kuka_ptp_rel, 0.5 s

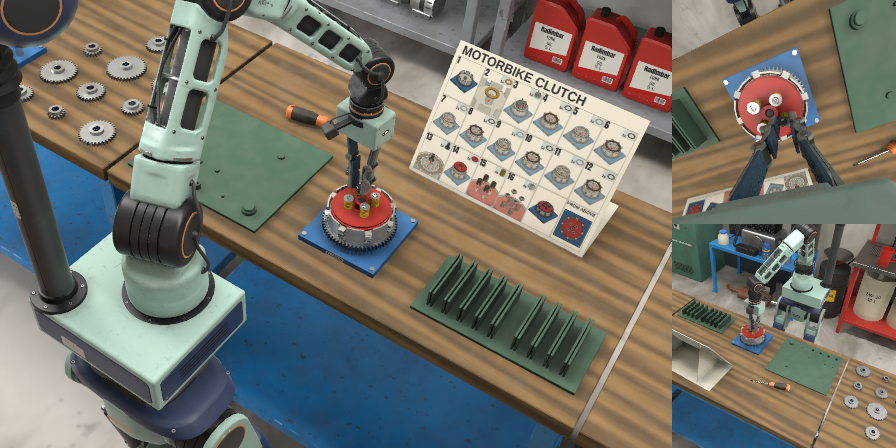R joints -18 33 -36 108 25 47 155, 488 -82 1000, 0 0 -100, 10 99 0, 18. Torso joints 430. Base. Camera -550 -662 2113, 59 36 -72, 56 -83 5

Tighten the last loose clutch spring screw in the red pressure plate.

PTP_REL {A1 2.44, A2 -0.86, A3 3.30, A4 -0.06, A5 -2.44, A6 -0.73, A7 -11.70}
GRIP(33.3)
